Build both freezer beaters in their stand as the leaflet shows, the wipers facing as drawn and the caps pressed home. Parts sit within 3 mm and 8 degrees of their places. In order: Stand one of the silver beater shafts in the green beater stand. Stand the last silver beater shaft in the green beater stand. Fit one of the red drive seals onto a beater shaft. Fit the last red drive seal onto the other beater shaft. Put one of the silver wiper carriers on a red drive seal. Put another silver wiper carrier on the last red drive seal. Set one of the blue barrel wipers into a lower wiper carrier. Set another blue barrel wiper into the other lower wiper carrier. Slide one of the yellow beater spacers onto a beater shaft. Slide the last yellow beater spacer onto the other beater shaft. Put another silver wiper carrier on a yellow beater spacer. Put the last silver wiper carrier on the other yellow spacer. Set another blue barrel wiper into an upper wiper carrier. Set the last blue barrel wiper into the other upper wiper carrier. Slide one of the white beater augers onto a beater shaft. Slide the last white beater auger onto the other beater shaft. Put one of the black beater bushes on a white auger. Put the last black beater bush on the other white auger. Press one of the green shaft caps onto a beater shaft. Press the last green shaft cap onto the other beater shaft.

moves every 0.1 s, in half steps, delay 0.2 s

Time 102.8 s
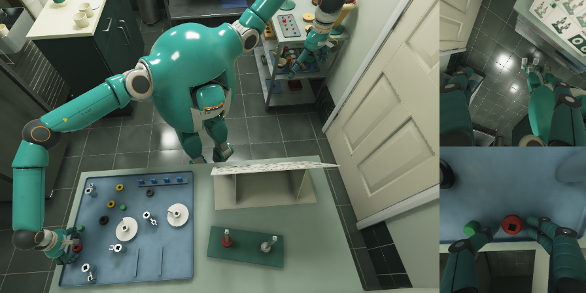C557 R354728279500600500507500400045t500468646i512531646m488530646e361635345 L573643423500600500417500444126t500575645i512426647m488426647e569588498

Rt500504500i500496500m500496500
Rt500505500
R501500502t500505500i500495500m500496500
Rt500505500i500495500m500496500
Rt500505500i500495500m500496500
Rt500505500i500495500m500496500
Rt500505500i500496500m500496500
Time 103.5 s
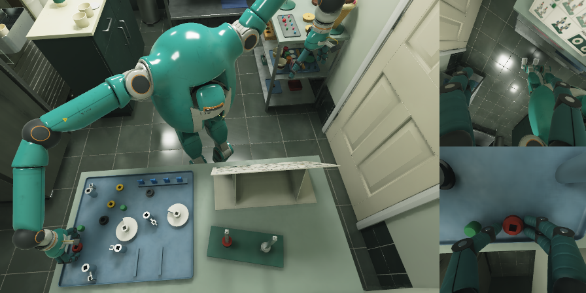C557 R354728279500600500507500400034t500474646i512526646m488526646e361635345 L573643423500600500417500444126t500575645i512426647m488426647e569588498

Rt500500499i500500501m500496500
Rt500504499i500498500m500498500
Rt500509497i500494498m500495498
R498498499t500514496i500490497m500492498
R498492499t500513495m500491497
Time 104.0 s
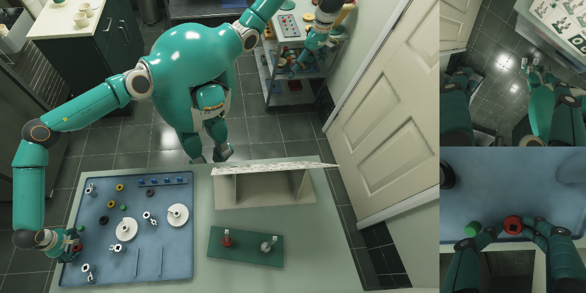C557 R354727279500600500507500400029t500477645i512524647m488523647e361634345 L573643423500600500417500444126t500575645i512426647m488426647e569588498

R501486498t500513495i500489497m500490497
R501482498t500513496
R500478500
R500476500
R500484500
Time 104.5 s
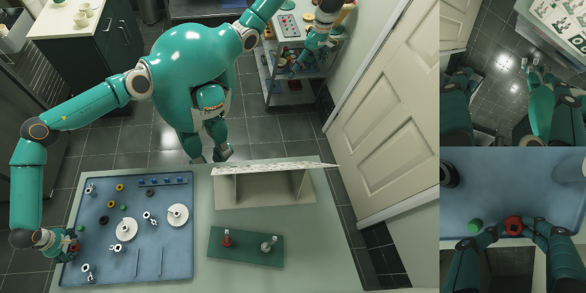C557 R354724279500600500507500400027t500478645i512523647m488523646e361632346 L573643423500600500417500444126t500575645i512426647m488426647e569588498

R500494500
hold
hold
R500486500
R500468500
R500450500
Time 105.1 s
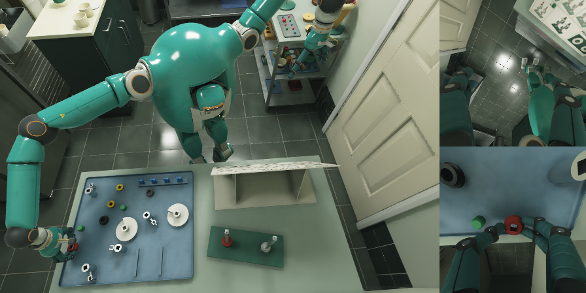C557 R354720279500600500508500400027t500478645i512523647m488523646e360631347 L573643423500600500417500444126t500575645i512426647m488426647e569588498

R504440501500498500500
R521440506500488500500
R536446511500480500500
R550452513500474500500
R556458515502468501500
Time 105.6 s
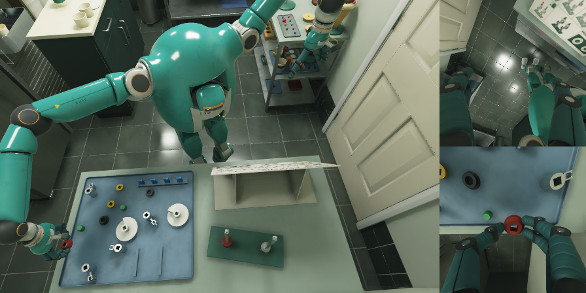C557 R358706280500600500516500401027t500478645i512523647m488523646e358623351 L573643423500600500417500444126t500575645i512426647m488426647e569588498

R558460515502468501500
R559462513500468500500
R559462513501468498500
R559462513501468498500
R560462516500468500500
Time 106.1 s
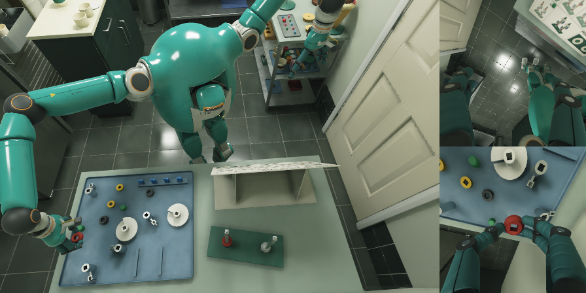C557 R374694284500600500544500410027t500478645i512523647m488523646e357617355 L573643423500600500417500444126t500575645i512426647m488426647e569588498

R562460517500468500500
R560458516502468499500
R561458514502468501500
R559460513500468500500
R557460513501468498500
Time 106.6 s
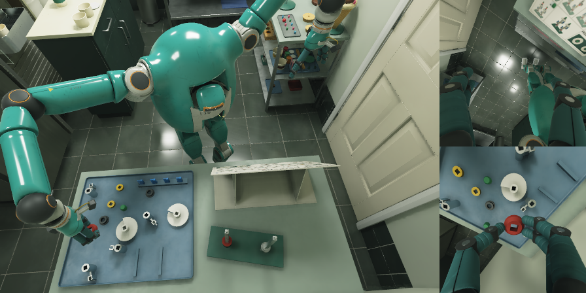C557 R390683289499600500569500428027t500478645i512523647m488523646e358616355 L573643423500600500417500444126t500575645i512426647m488426647e569588498

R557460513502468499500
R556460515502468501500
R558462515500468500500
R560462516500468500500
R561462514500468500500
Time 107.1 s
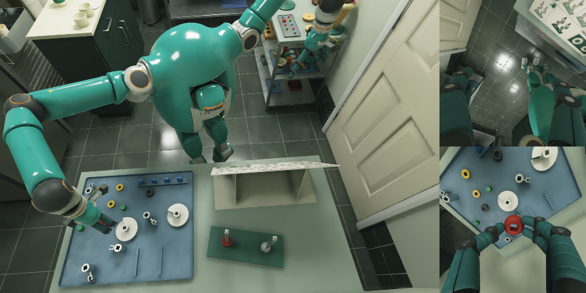C557 R406672292500600500588500453027t500478645i512523647m488523646e360617351 L573643423500600500417500444126t500575645i512426647m488426647e569588498

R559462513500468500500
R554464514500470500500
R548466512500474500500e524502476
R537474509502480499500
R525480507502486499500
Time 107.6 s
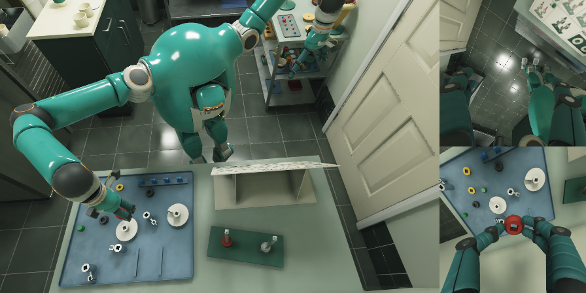C557 R421662296499600499598500480027t500479645i512523647m488523646e366619344 L573643423500600500417500444126t500575645i512426647m488426647e569588498

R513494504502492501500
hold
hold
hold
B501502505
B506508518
